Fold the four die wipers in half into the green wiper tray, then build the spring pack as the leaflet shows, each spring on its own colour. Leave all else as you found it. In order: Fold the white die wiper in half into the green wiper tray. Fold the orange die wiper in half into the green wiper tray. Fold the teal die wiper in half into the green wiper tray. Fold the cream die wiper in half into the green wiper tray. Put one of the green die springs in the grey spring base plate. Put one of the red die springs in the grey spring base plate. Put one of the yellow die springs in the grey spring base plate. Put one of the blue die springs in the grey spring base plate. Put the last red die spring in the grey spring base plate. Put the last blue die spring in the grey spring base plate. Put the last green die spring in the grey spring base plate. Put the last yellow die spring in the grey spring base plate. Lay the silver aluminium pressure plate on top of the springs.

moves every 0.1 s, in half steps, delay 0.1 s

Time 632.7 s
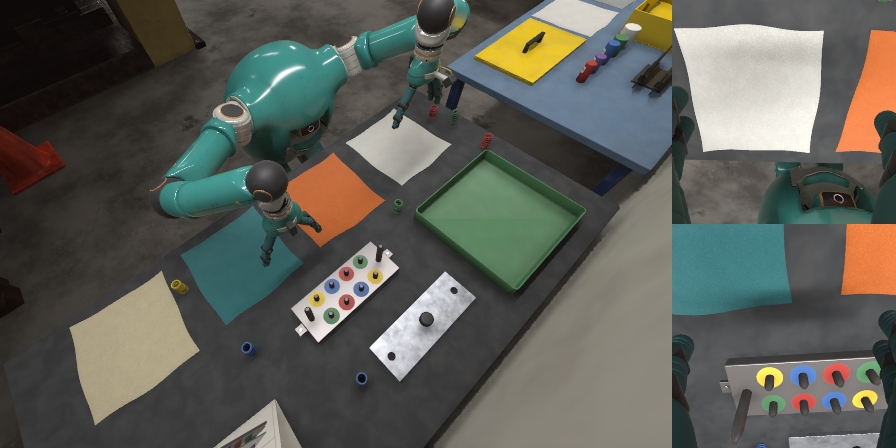C559 R466665337500600500576500565126t500425646i512574647m488574647e401639353 L547640421500600500424500435126t500575645i512426647m488426647e572616483

hold
R500494500 L500494500
R500480500e500482502 L500482502e498482502
R500464502e498464504 L498466502e495464505
R500452502e497454506 L498452502498500500500e491452505
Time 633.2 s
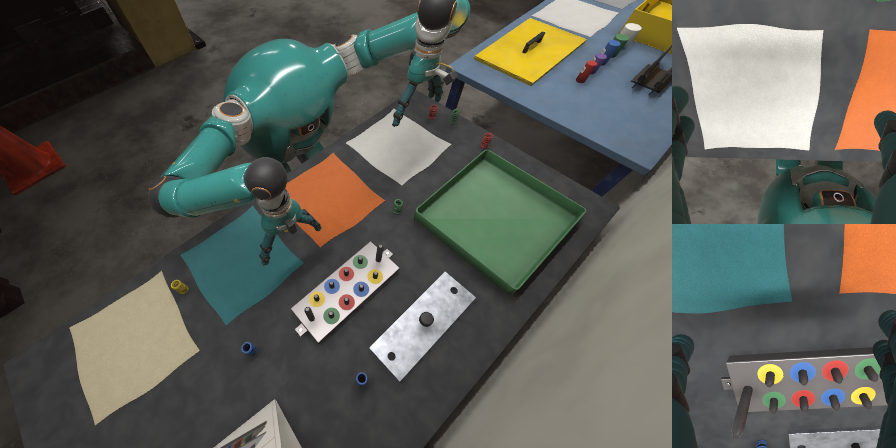C559 R466659337500600500576500565126t500425646i512574647m488574647e401635354 L547635422500600500424500435126t500575645i512426647m488426647e571612483

R500446500498500500500e504456504 L500446500e490454501
R500450500e504458504 L500450500e492456501
R500454500e502456504 L500454500e492456501
R500458500e500458504 L500458500e494458501
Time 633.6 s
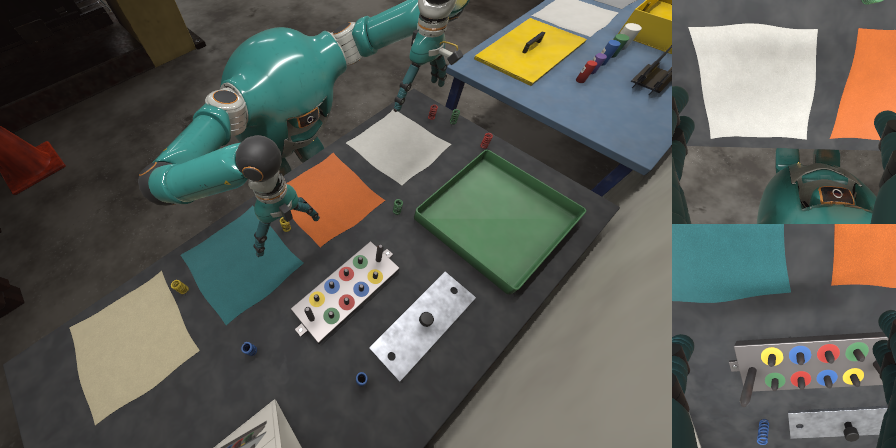C559 R466648337501600499576500565126t500425646i512574647m488574647e402625355 L546623422500600499424500435126t500575645i512426647m488426647e569602483

R500460500e500458504 L500460500e494458501
R500462500e500458504 L500460500e494458503
R500466500e500462504 L500466498e494462503
R500478498502500500500e498468504 L502478498e498468504
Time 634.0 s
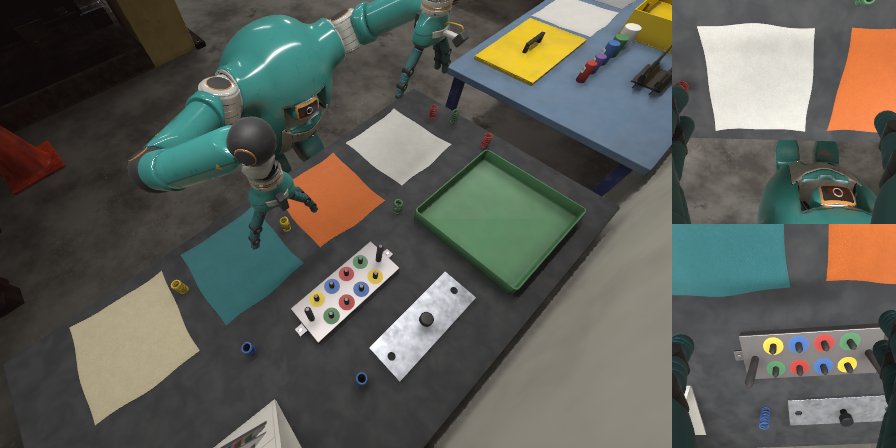C559 R466640337501600499576500565126t500425646i512574647m488574647e402616356 L546616422500600499424500435126t500575645i512426647m488426647e568593484

R500496498e498484502 L502494498502500500500e500482502
L502502498e500496500
hold
hold
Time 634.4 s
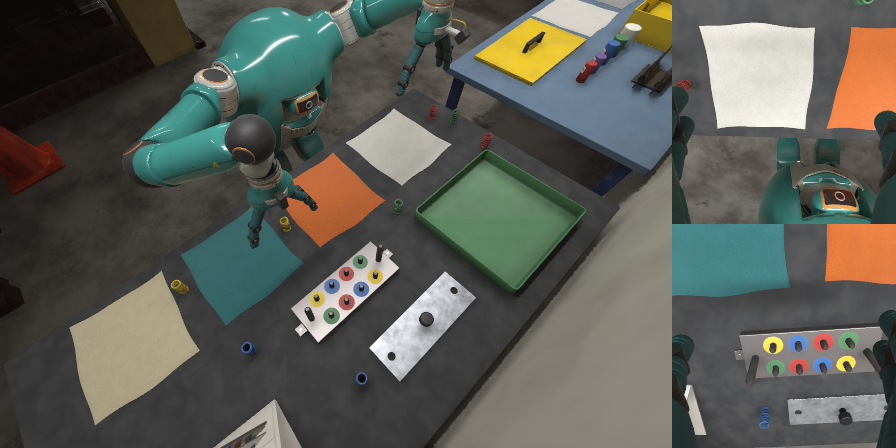C559 R466640337500600500576500565126t500425646i512574647m488574647e401615356 L547616421500600500424500435126t500575645i512426647m488426647e568592484

hold
R500498500
B501503500
B504509500
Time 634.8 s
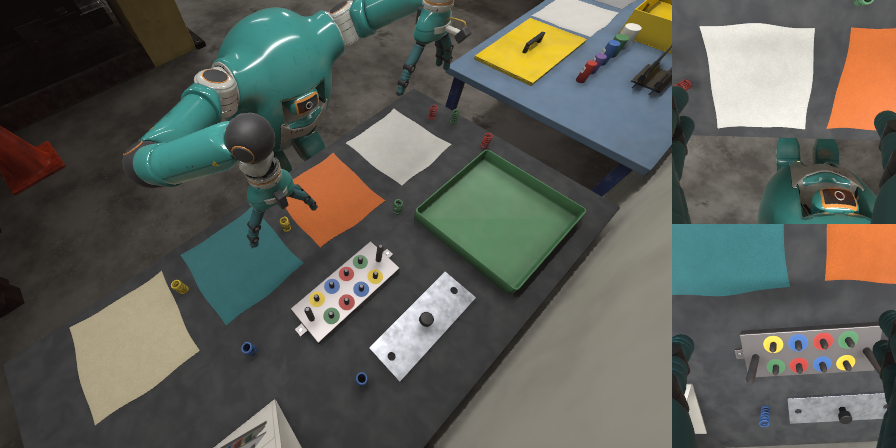C559 R466640337501600500576500565126t500425646i512574647m488574647e402614356 L547615421500600500424500435126t500575645i512426647m488426647e569591484

B507515500
B509520500
B511525500
B513529500
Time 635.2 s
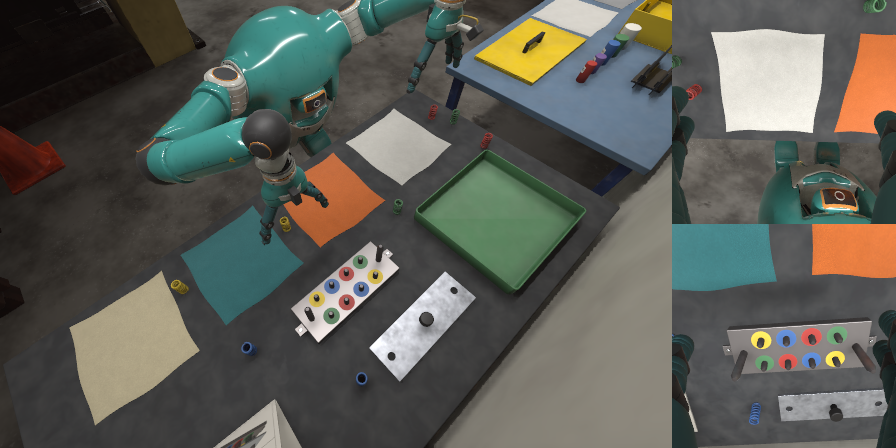C559 R475640339501600500576500565126t500425646i512574647m488574647e411614359 L556615424500600500424500435126t500575645i512426647m488426647e577591487

B514532500
B515534500
B515535500
B515534500
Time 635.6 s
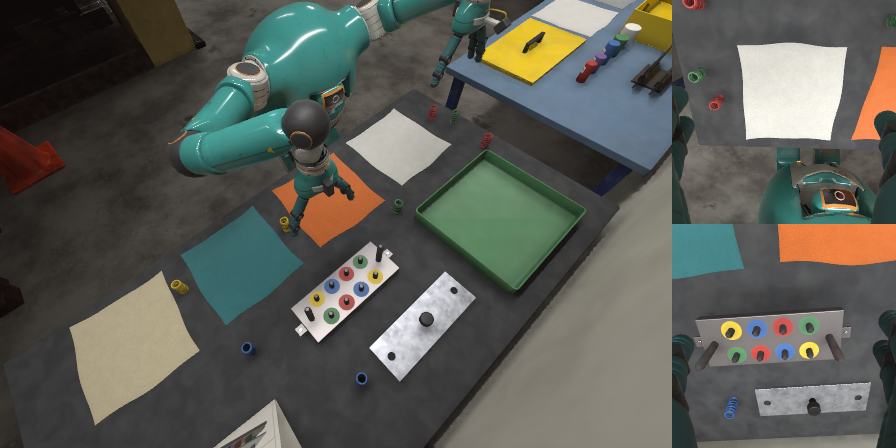C559 R492640345500600500576500565126t500425646i512574647m488574647e426614364 L574616429500600500424500435126t500575645i512426647m488426647e593591492

B514533500
B513531500
B512527500
B511523500
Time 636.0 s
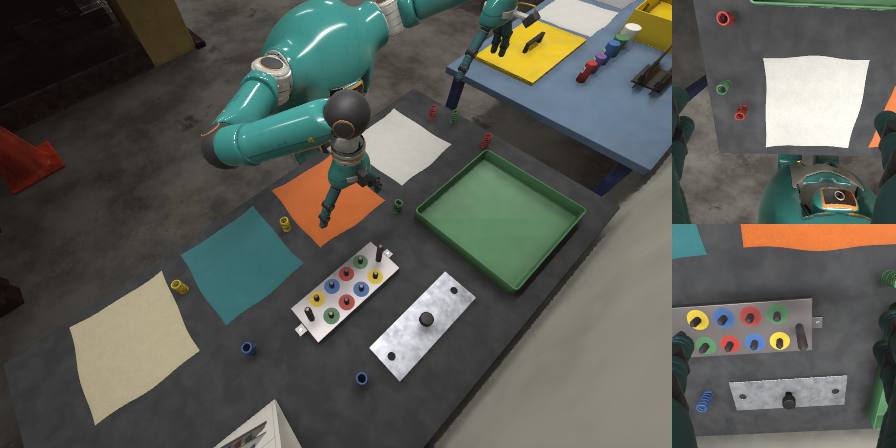C559 R505640349500600500576500565126t500425646i512574647m488574647e440614368 L586615433500600500424500435126t500575645i512426647m488426647e607591496

B508518500
B505513500
B503506500
hold
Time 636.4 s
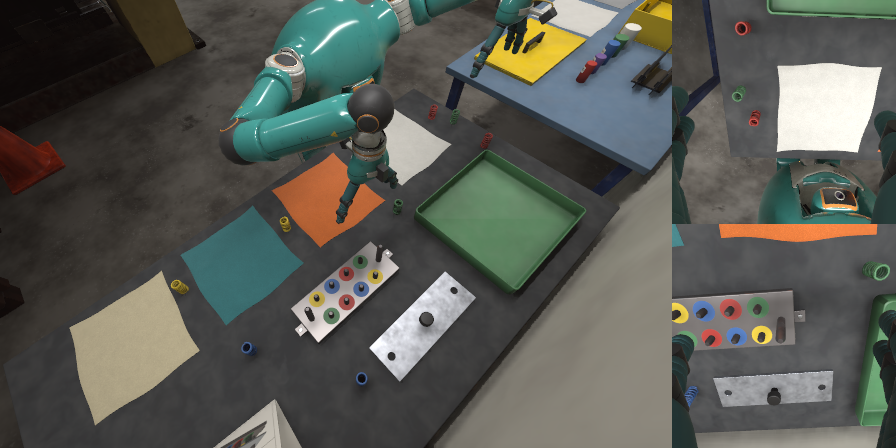C559 R511640351500600500576500565126t500425646i512574647m488574647e447614370 L592615435500600500424500435126t500575645i512426647m488426647e613591498

hold
hold
hold
hold
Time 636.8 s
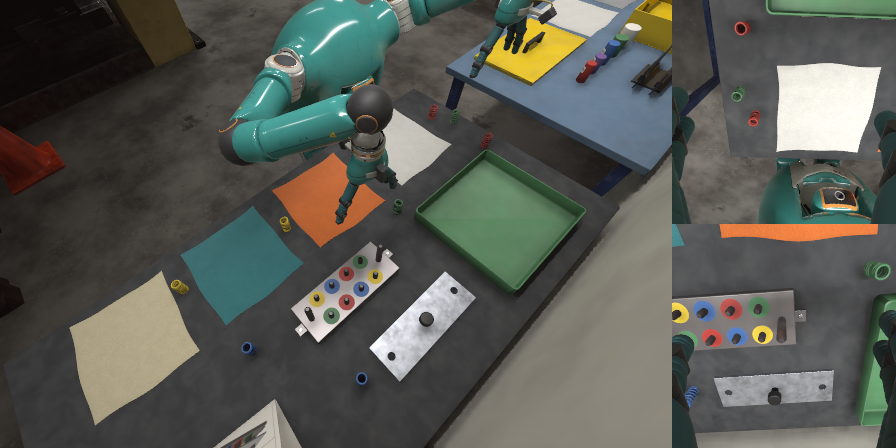C559 R511640350500600500576500565126t500425646i512574647m488574647e446614370 L592615435500600500424500435126t500575645i512426647m488426647e613591498

hold
hold
R503500506500494500500t500502501i500498501m500498501 L498500502500494500500t500497501i500502501m500502501
R506500517500488500500t500507503i500494502m500494502e498492502 L495502505500488500500t500493503i500506502m500506502e499490510
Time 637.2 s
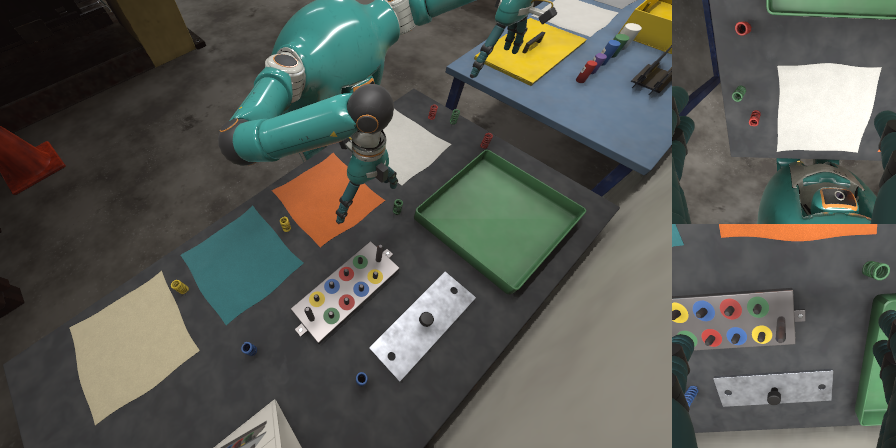C559 R511640351500600500574500567126t500426646i512573647m488573647e446614370 L591616435500600500426500433126t500574646i512427647m488427647e613591498

R509502525500482500500t500503501i500498501m500498501e494484503 L491504509500484500500t500497501i500502501m500502501e496480520
R509502529500478500500t500510503i500492502m500492502e493482505 L487504511500480500500t500490503i500508502m500508502e495478526
R510504535500472500500t500499498i500500499m500500499e495484505 L484510512500474500500t500501498i500500499m500500499e495478524
R511504540500470500500t500500498i500499499m500499499e495484505 L484514514500470500500t500500498i500501499m500501499e495478526
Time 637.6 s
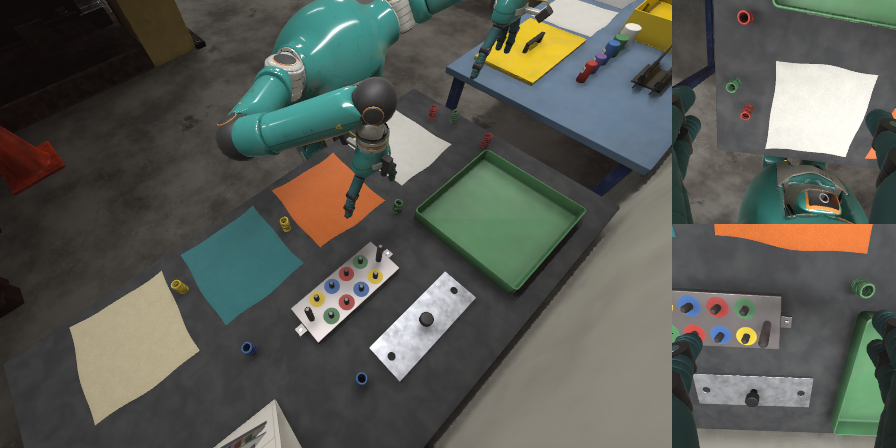C559 R513641358500600499560500580118t500432647i512568648m488568648e445611371 L589617438500600500439500421119t500568647i512432648m488432648e612587502

R513508542500470500500t500498497i500500498m500500498e495482505 L484518516500470500500t500502497i500500498m500500498
R511512544500468500500t500506499i500495499m500495499e498488504 L484522518500470500500t500498499i500506499m500506499
R509512543502468500500t500504499i500497499m500497499e500494502 L482526518500470500500t500496499i500503499m500503499
R511512544502468500500t500508500i500494500m500494500 L482528516500470500500t500495500i500504500m500504500
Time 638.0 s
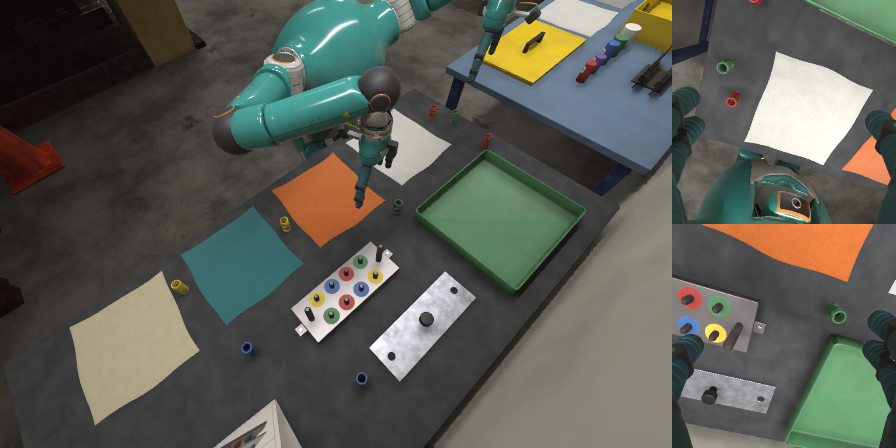C559 R516643368500600500540500592111t500435646i512564647m488564647e445608371 L585623441501600500459501409113t500566645i512436647m488436647e613585507

R511514546500468500500t500502500i500496500m500496500 L480528516500472500500i500504500m500504500
R511518546500470500500t500506500i500492500m500492500 L480530514500472502500t500493500i500505500m500505500
R511518548502470500500t500507500i500496500m500496500 L480534516500470502500t500492500i500504500m500504500
R510520550502468500500t500505500i500493500m500493500 L480538516500470500500t500494500i500504500m500504500
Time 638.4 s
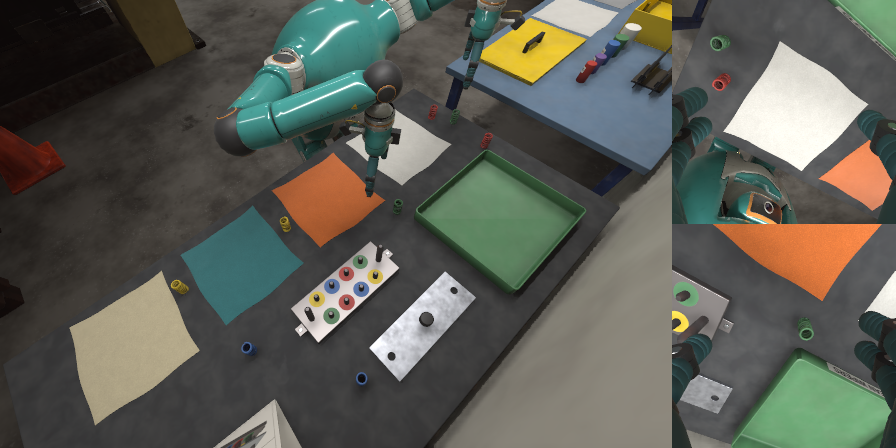C559 R518646377500600500520500598099t500441646i512558647m488558647e447609371 L581629444500600500477500403102t500559646i512440647m488440647e614586510

R510522550500468500500t500506500i500496500m500496500 L480542518500470500500t500494500i500505500m500505500
R511522548500470498500t500507500i500492500m500492500 L482542518500470500500t500497500i500508500m500508500
R512522550500470500500t500507500i500496500m500496500 L482544518500470500500t500494500i500505500m500505500e503500512
R512522552500468500500t500507500i500496500m500496500 L482546518500470500500t500493500i500505500m500505500
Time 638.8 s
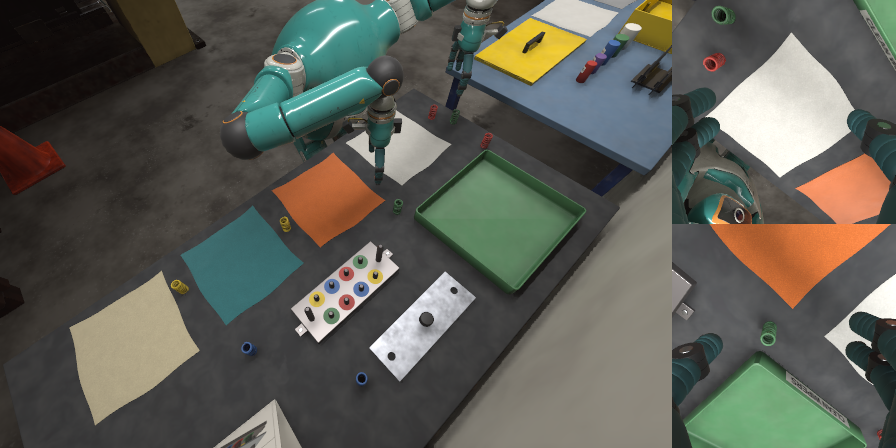C559 R520652389500600499493501600084t500450646i512551647m488551647e450611370 L576639449501600500503500400088t500553646i512447647m488447647e615587512

R510524552502468500500t500505500i500496500m500496500 L482548518500470500500t500493500i500505500m500505500
R506528551502470500500t500506500i500492500m500492500 L482548518500472502500t500493500i500505500m500505500
R508530551500470500500t500505500i500496500m500496500 L482550520500470502500t500495500i500505500m500505500
R512530550500468500500t500503500i500496500m500496500e530506498 L482550520500470500500t500494500i500505500m500505500
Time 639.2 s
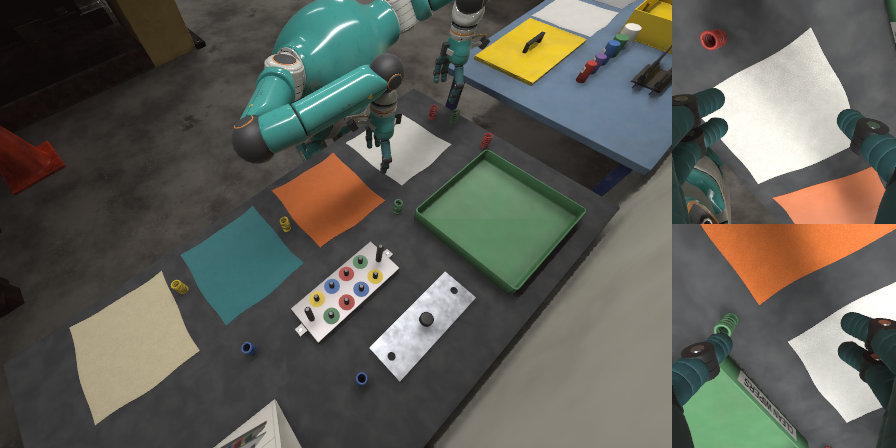C559 R522658401500600500469501595072t500456646i512545647m488545647e455613369 L572650453500600500526500403075t500545646i512453647m488453647e616589513

R512530552502468500500t500505500i500495500m500495500 L482552518500470500500i500505500m500505500
R508530553500470500500t500507500i500491500m500491500 L480552518500470500500t500494500i500508500m500508500
R508536555500472500500t500504500i500495500m500495500 L480554518500472500500t500496500i500505500m500505500e501504492
R505542557502476500500t500505500i500495500m500495500 L480554518500472500500t500496500i500508500m500508500e499504488
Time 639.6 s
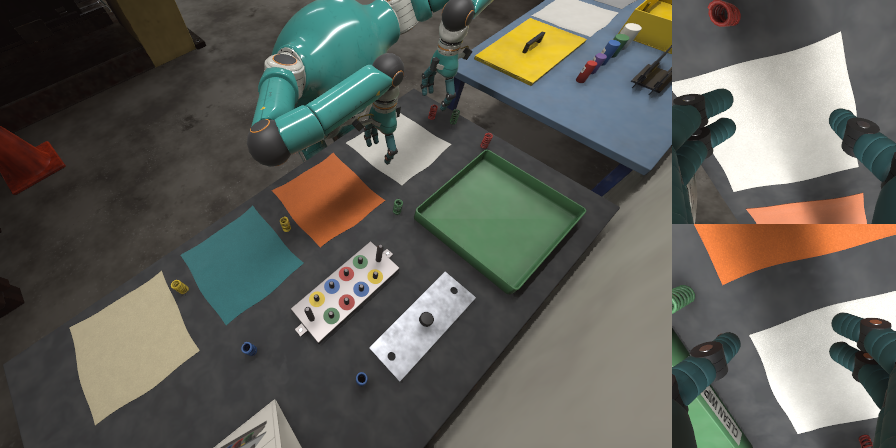C559 R524664411500600500451500587060t500462646i512539647m488539647e464616369 L568661456501600500544500410063t500540646i512459647m488459647e617590512

R505554559502478500500t500505500i500495500m500495500 L478562520500472500500t500495500i500505500m500505500e502510482
R505562561500480500500 L477570522500474500500t500495500i500508500m500508500e505516476
R505562557500482500500t500505500i500495500m500495500 L480570520500478502500t500495500i500505500m500505500e503522472
R504556551500484498500t500505500i500495500m500495500 L482564518500480502500t500495500i500505500m500505500e503522472
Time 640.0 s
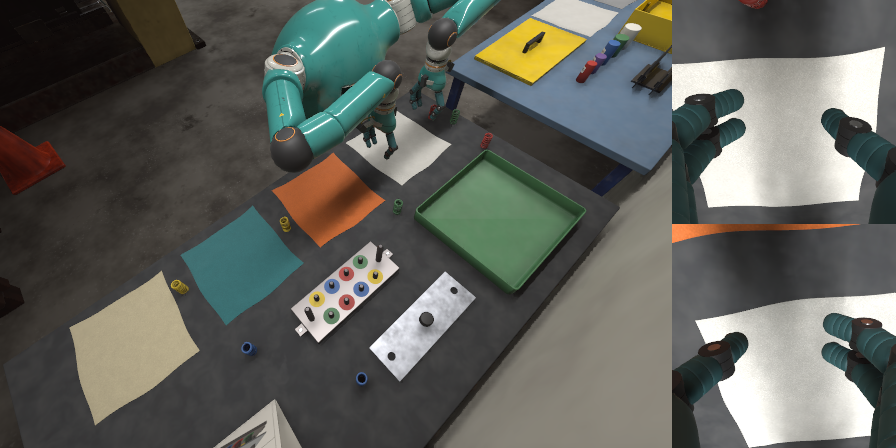C559 R525677424500600500438500578051t500466646i512534647m488534647e475622369 L564675460500600500561500421051t500535646i512466647m488466647e617593507

R503546541500486498500t500505500i500495500m500495500 L484554514500484500500t500495500i500505500m500505500
R503532529500490500500t500503499i500498499m500498499 L489538509500488500500t500498500i500502500m500502500
R500516514t500509498i500493499m500493499 L495518505t500490497i500508498m500508498
R500504504t500501500i500497500m500497500 Lt500498500i500503500m500503500
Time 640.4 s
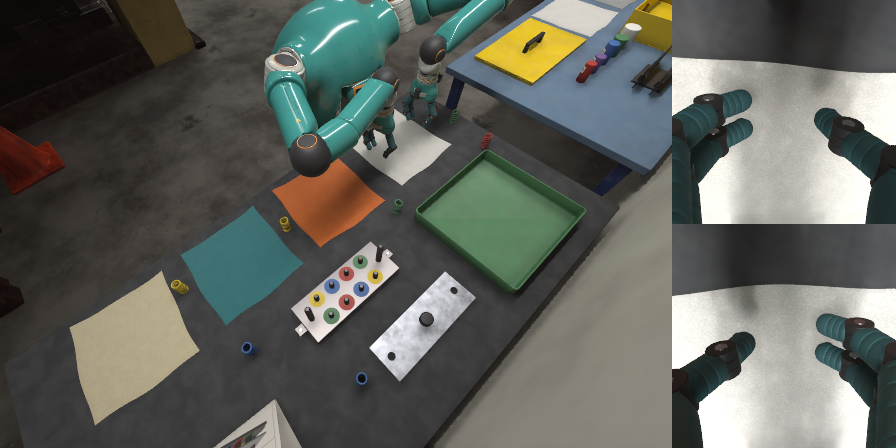C559 R526685430500600500432500574040t500472645i512530646m488530646e481627371 L561684463500600500568500427042t500529645i512471646m488471646e618597502

Rt500504499i500496499m500496499 L500500500t500493499i500506499m500506499
Rt500496501i500501500m500501500 Lt500503501i500499501m500499501
Ri500501500m500501500
Rt500497501
R500502500 L502502500
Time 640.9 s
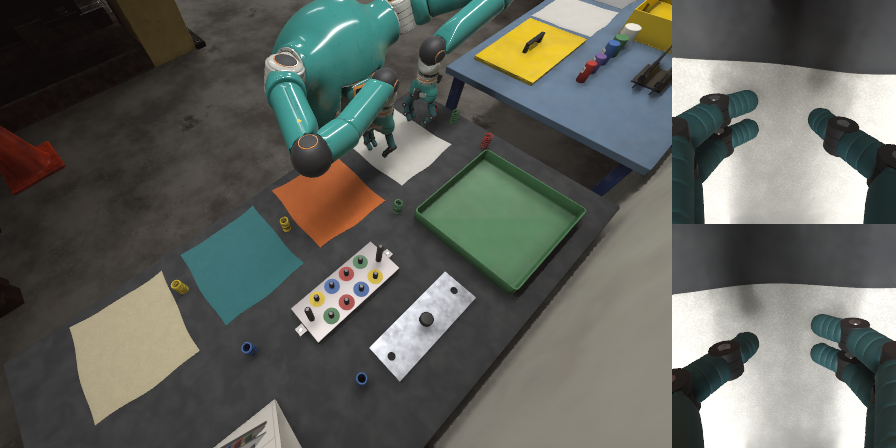C559 R526684430500600500432500574038t500472645i512527646m488527646e481627371 L561684463500600500568500427038t500528645i512473647m488473647e618597502

R500506500502500500500 L502506502
R500510500 L500510502
R500514498 L500512500502500502500
R500516498502500502500 L502516500
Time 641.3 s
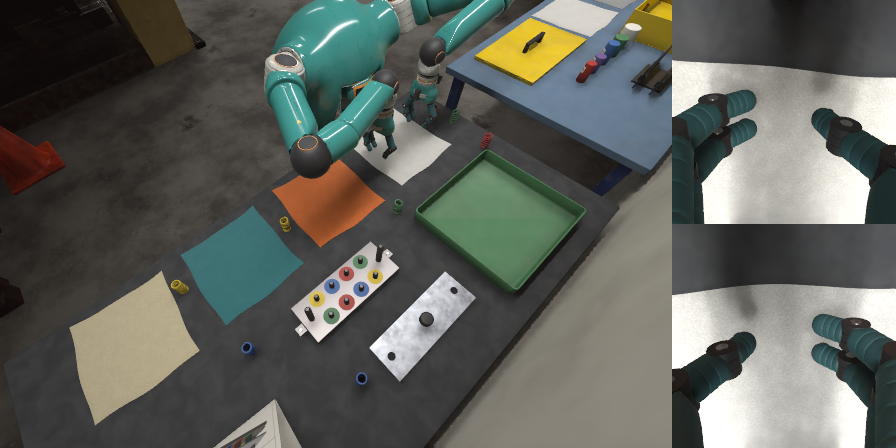C559 R526686430500600501432500574039t500471646i512528646m488528646e481629370 L561686463500600501568501426039t500529645i512473647m488473647e618598502

R502518500 L502520500502500502500
R502518500502500502500 L500520500
R500516500 L500518500502500500500
R500514500502500500500 L498516500
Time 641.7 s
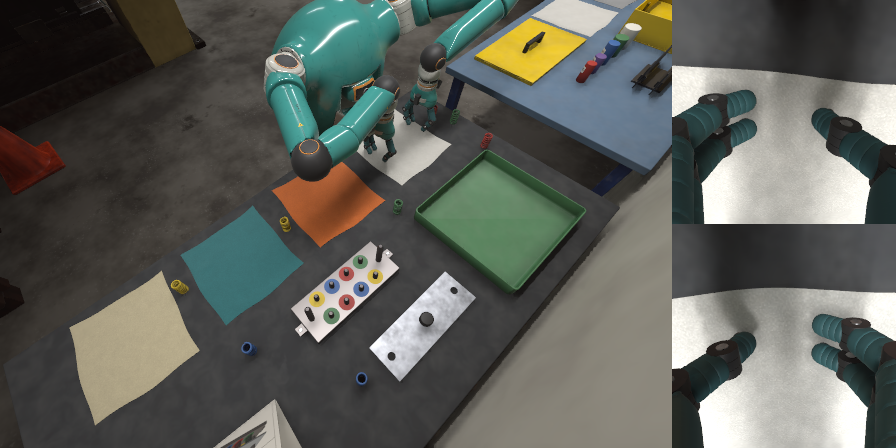C559 R526690430498600502432497574039t500471646i512528646m488528646e481632370 L561690463499600502568503426039t500529645i512473647m488473647e619601500

R500512500 L498510500502500502500
R500508498 L500506500
R498504500
Rt500499500
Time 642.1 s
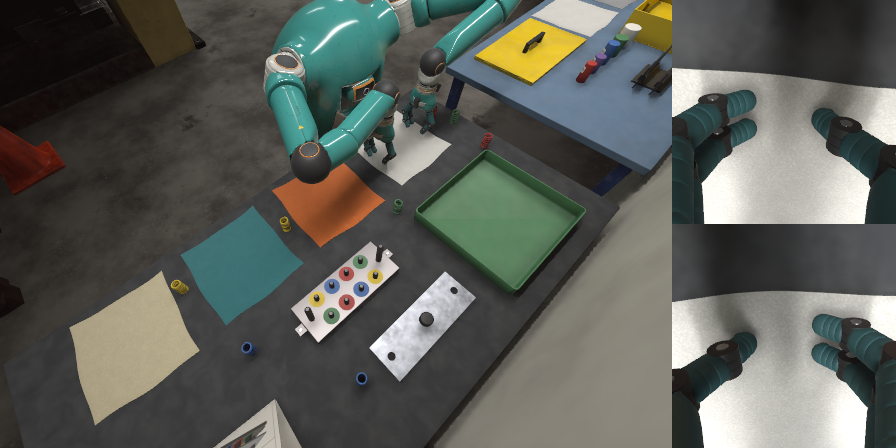C559 R526692430499600502432498574039t500472645i512528646m488528646e480633370 L561692463498600503568504426039t500528645i512473647m488473647e619602500

hold
R498504500502500502500
Lt500501501
hold
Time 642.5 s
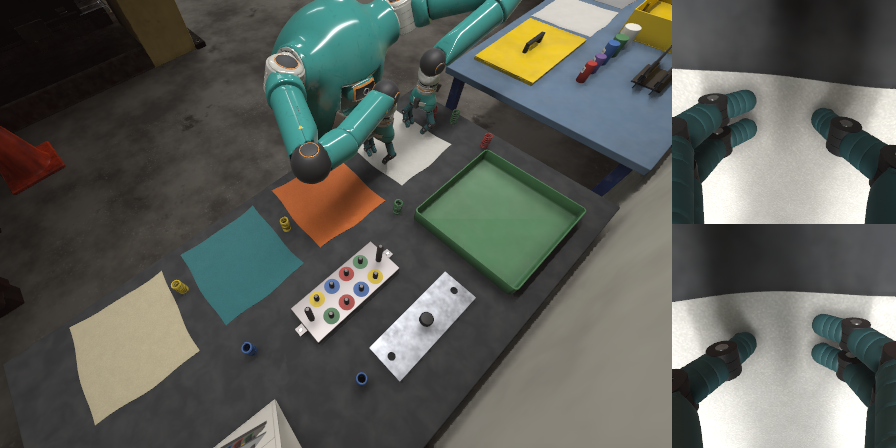C559 R526692430499600503432497573039t500471645i512528646m488528646e480633370 L561691463498600503568504426039t500528646i512473647m488473647e619602500

hold
R500504500t500499501 L500504500
R500506500 L500506498
hold
L500506500
Lt500500501i500501500m500501500
Rt500504500i500497500m500497500 L500506500t500496499i500503499m500503499
Rt500501500i500498500m500498500 Lt500499500i500501500m500501500
Rt500506498i500496499m500496499 Li500501500m500501500
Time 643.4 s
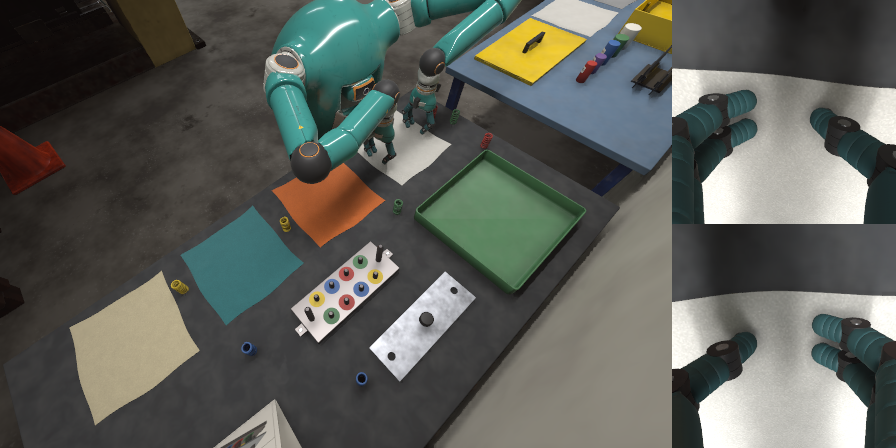C559 R526692430499600502432498574037t500472645i512527646m488527646e480633370 L561692463498600502568503427036t500527645i512474646m488474646e619602500

Rt500500501i500501500m500501500
Rt500507499i500496499m500496499 Lt500497500i500502500m500503500
R498506504t500515496i500489498m500489498 Lt500489497i500508498m500508498
Rt500524491i500482495m500482495 Lt500482494i500514496m500514496
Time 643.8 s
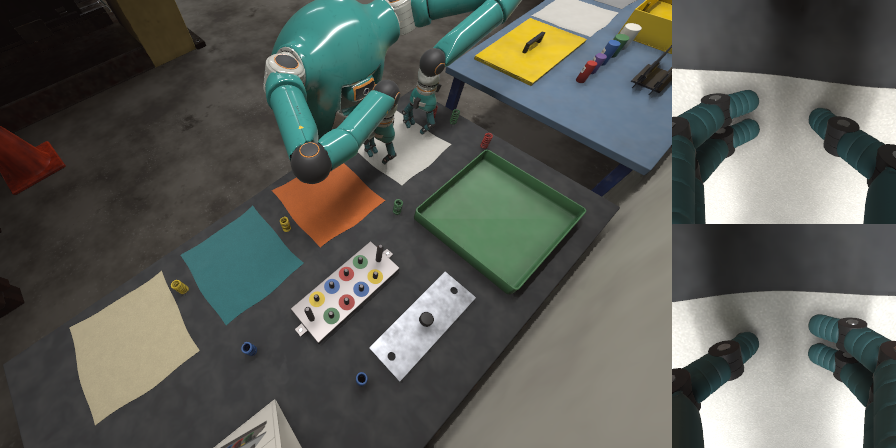C559 R526692430499600502432497574023t500480643i512519645m488519645e480633370 L562692463498600502568503427027t500523644i512478646m488479646e619602500

Rt500497501i500502501m500502501 Lt500482494i500513496m500513496
Rt500490504 Lt500506503i500495502m500495502
L500500500500500500500t500513505i500491503
Ri500506502m500505502 Lt500511505i500492503m500492503
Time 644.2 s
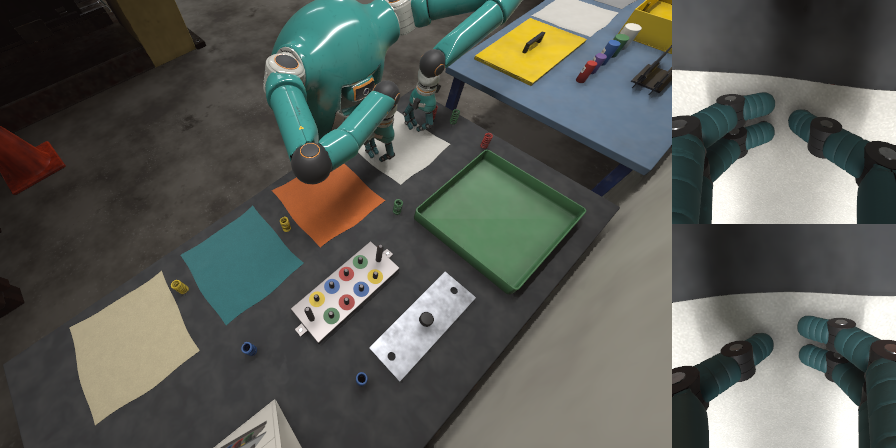C559 R526692431498600503432497574022t500481644i512520645m488521646e481633370 L561692463498600503568504426018t500516643i512481645m488481645e619603500

Rt500494503i500504502 Lt500508503
Rt500497502i500500502m500499501 Lt500504502
Rt500504499i500497499m500496499 Lt500498500i500502500m500503500
Rt500512496i500490497m500489497 Lt500493498i500506498m500507498
Rt500514495i500488496m500488496 Lt500491497i500508498m500508498
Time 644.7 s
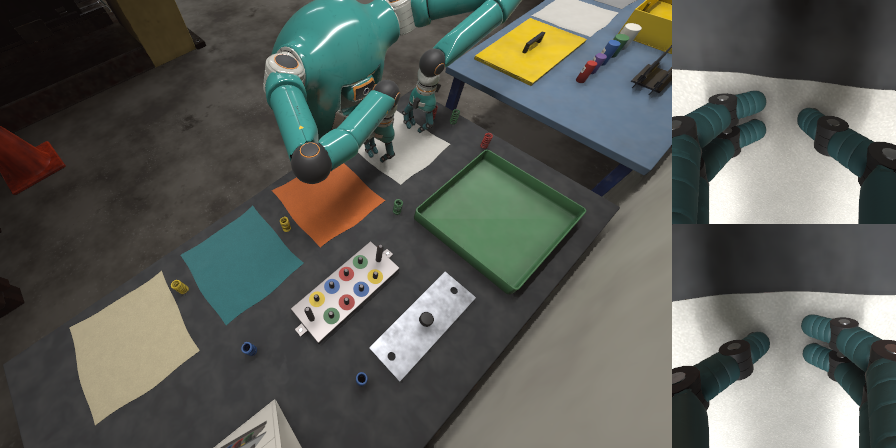C559 R526692431498600503432496574017t500484643i512519645m488518645e481633370 L561692463498600503568504427019t500517644i512480646m488481646e619603500

Rt500509497i500492498m500492498 Lt500494498
Rt500501501i500496500m500498500 Lt500499500i500503500m500502500
Rt500497502i500500501m500501501 Lt500502502i500501501
Rt500497502i500501501m500501501 Lt500503502i500499501m500499501
Rt500495503i500503502m500503502 Lt500504502i500498501m500498501
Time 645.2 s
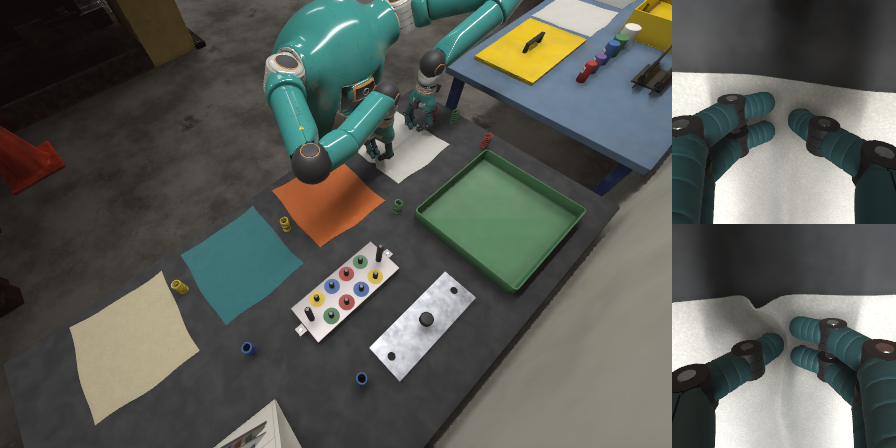C559 R526692430498600503432496574005t500490643i512512644m488513645e481633370 L561692463498600503568504427009t500512643i512486645m488486645e619603499

Rt500494503m500503502 Lm500498501
Rt500493503i500504502m500503502 Lt500500501i500501500m500501500
Rt500493503i500504502m500503502 Lt500496499i500504499m500504499
Rt500492503i500504502m500504502 Lt500497499
Rt500498501i500501501m500501501 Lt500492497i500507498m500507498
